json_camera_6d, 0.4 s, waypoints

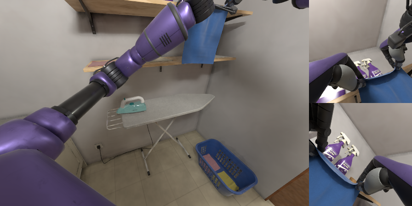R 466 -632 649, -1 -15 99, -1 -99 -15, 0, tips 26 70 219, 29 92 220, 11 79 110, -18 75 98, -39 73 89. L 250 -590 580, 20 -34 92, -3 93 36, 0, tips 26 -69 219, 29 -92 220, 11 -79 110, -18 -75 98, -39 -73 89. Camera 1454, -1 -86 -51
{"right": {"position": [0.466, -0.632, 0.649], "rotation": [-1.000, 0.008, -0.007, -0.007, -0.989, -0.148], "gripper": 0.000, "thumb": [0.026, 0.070, 0.219], "index": [0.029, 0.092, 0.220], "middle": [0.011, 0.079, 0.110], "ring": [-0.018, 0.075, 0.098], "little": [-0.039, 0.073, 0.089]}, "left": {"position": [0.250, -0.590, 0.580], "rotation": [0.979, 0.098, -0.179, -0.028, 0.934, 0.357], "gripper": 0.000, "thumb": [0.026, -0.069, 0.219], "index": [0.029, -0.092, 0.220], "middle": [0.011, -0.079, 0.110], "ring": [-0.018, -0.075, 0.098], "little": [-0.039, -0.073, 0.089]}}

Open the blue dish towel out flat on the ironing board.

{"right": {"position": [0.466, -0.632, 0.649], "rotation": [-1.000, 0.007, -0.007, -0.006, -0.989, -0.148], "gripper": 0.000, "thumb": [0.029, 0.103, 0.206], "index": [0.035, 0.059, 0.207], "middle": [0.011, 0.079, 0.110], "ring": [-0.017, 0.075, 0.098], "little": [-0.038, 0.073, 0.089]}, "left": {"position": [0.250, -0.590, 0.580], "rotation": [0.979, 0.098, -0.179, -0.028, 0.934, 0.357], "gripper": 0.000, "thumb": [0.030, -0.104, 0.206], "index": [0.035, -0.059, 0.207], "middle": [0.012, -0.079, 0.109], "ring": [-0.018, -0.075, 0.098], "little": [-0.038, -0.073, 0.089]}}
